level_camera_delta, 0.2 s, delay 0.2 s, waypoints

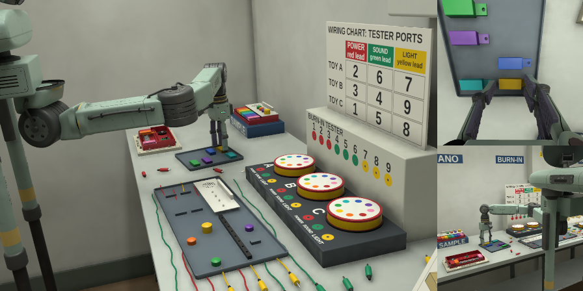R -33 489 1507, 0 100 0, -37 0 93, 54. Base. Camera 522, -3 31 95, 100 9 0

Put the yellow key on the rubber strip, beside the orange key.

R500487501500500499499 B501500500
